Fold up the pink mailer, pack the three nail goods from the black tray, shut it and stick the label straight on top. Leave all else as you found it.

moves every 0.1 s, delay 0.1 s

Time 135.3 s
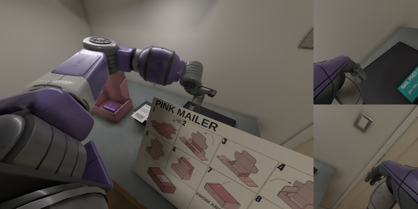C541 R611533261512599512569483570080t515499624i521594625m504595625r488595622e603534178 L553587343497600497432496427065t515493625i521413625m504413626r487412622e463524339 E549540

L542503463498504501500
L539503466499503501500e545499494
L525502478e528497495
L509500492500501500500
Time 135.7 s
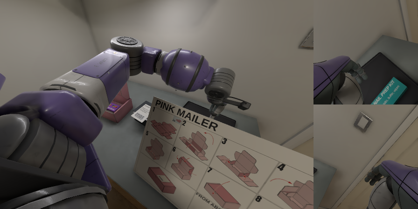C540 R611533261512599512569483570080t515499624i521594625m504595625r488595622e603534179 L568589329495600496429493430065t515493625i521413625m504413626r487412622e481524336 E549540

L500500500
hold
hold
hold
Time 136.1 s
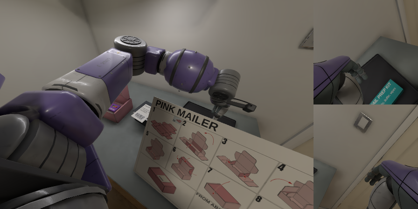C541 R611533261512599512569483570080t515499624i521594625m504595625r488595622e603534178 L568589329495600495429493430065t515493625i521413625m504413626r487412622e481524336 E549540

L499519500499494500500t500499500i500501500r500503500
L498536499499489501500t501492500i499504500m500502499
L499542498499488501500t500498500i500502500r500502500
L500535498499491500500t500494500i500503500m500503500r500501500e512516497
